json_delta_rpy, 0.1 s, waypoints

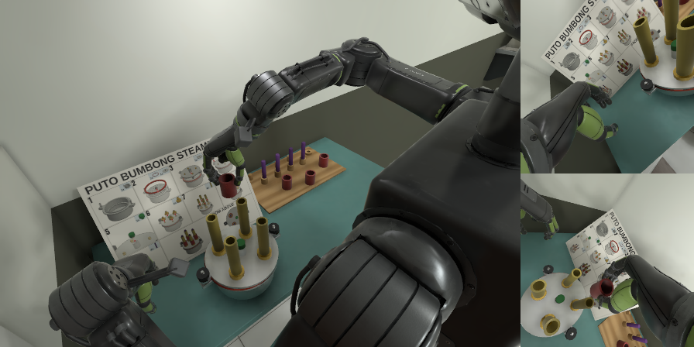R 417 127 1097, 0 0 -100, 84 54 0, 30, tips 15 24 124, 23 69 125, 6 69 126, -10 42 56, -22 42 51. L 369 369 972, 0 0 -100, -93 35 0, 41, tips 15 -19 124, 23 -75 125, 6 -75 125, -10 -40 66, -22 -39 60. Base. Camera 11 356 1470, 61 -49 -62, -66 -75 -6

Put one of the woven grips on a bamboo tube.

{"right": {"position": {"x": -12.1, "y": 55.9, "z": -4.0}, "rotation": {"roll": 0.5, "pitch": -0.2, "yaw": 1.5}, "grip": 0.16, "thumb": {"thumb_x": 1.0, "thumb_y": 8.8, "thumb_z": -1.3}, "index": {"index_x": -0.6, "index_y": -4.7, "index_z": -1.0}, "middle": {"middle_x": -0.2, "middle_y": -5.8, "middle_z": -2.5}, "ring": {"ring_x": -0.1, "ring_y": 0.2, "ring_z": -0.2}, "little": {"little_x": 0.5, "little_y": -0.4, "little_z": 0.8}}, "left": {"position": {"x": 0.3, "y": -0.5, "z": 0.3}, "rotation": {"roll": 0.1, "pitch": 0.0, "yaw": 0.6}, "thumb": {"thumb_x": 0.1, "thumb_y": 0.2, "thumb_z": 0.1}, "index": {"index_x": 0.0, "index_y": 0.9, "index_z": -0.5}, "middle": {"middle_x": -0.5, "middle_y": 0.0, "middle_z": 0.1}, "ring": {"ring_x": -0.1, "ring_y": -0.2, "ring_z": -1.3}, "little": {"little_x": 0.1, "little_y": 0.5, "little_z": -0.3}}, "base": {"forward": 0.4, "left": 0.6, "turn_left": 0.0}}
